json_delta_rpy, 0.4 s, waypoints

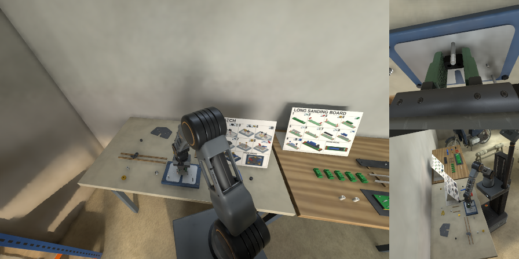R 448 102 906, 0 -1 -100, -37 -93 0, 27. Base. Camera 20 145 1615, 71 -19 -68, -26 -97 0

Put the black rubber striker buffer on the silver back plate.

{"arm": {"position": {"x": -1.4, "y": -0.7, "z": -9.2}, "grip": 0.00}}
